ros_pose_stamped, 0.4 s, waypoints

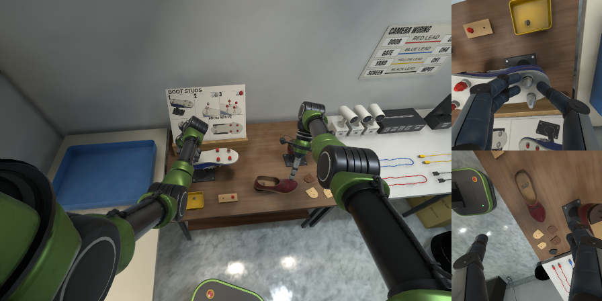R 673 -116 1065, 0 0 -100, 100 0 0, 126, tips 0 -75 146, 12 74 147, -12 74 147. L 629 352 970, 2 -8 -100, -12 99 -8, 25, tips 0 25 145, 12 -18 146, -12 -17 146. Base. Camera 108 22 1817, 58 17 -80, 28 -96 0
right_pose: {position: {x: 0.6728, y: -0.1156, z: 1.0647}, orientation: {x: -0.707, y: -0.707, z: 0.001, w: 0.000}}
right_gripper: {position: 0.1261}
right_thumb: {thumb_x: 0.0000, thumb_y: -0.0748, thumb_z: 0.1456}
right_index: {index_x: 0.0115, index_y: 0.0736, index_z: 0.1467}
right_middle: {middle_x: -0.0115, middle_y: 0.0736, middle_z: 0.1467}
left_pose: {position: {x: 0.6285, y: 0.3518, z: 0.9700}, orientation: {x: -0.061, y: 0.997, z: -0.039, w: 0.008}}
left_gripper: {position: 0.0249}
left_thumb: {thumb_x: 0.0000, thumb_y: 0.0246, thumb_z: 0.1449}
left_index: {index_x: 0.0115, index_y: -0.0176, index_z: 0.1464}
left_middle: {middle_x: -0.0115, middle_y: -0.0171, middle_z: 0.1462}
base: {forward: 0.0000, left: 0.0000, turn_left: 0.000}

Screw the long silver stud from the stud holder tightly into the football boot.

right_pose: {position: {x: 0.6732, y: -0.1155, z: 1.0645}, orientation: {x: -0.707, y: -0.707, z: 0.002, w: 0.001}}
left_pose: {position: {x: 0.6298, y: 0.3536, z: 0.9699}, orientation: {x: -0.564, y: 0.824, z: -0.035, w: 0.026}}
left_thumb: {thumb_x: 0.0000, thumb_y: 0.0223, thumb_z: 0.1454}
left_index: {index_x: 0.0115, index_y: -0.0209, index_z: 0.1463}
left_middle: {middle_x: -0.0115, middle_y: -0.0208, middle_z: 0.1462}
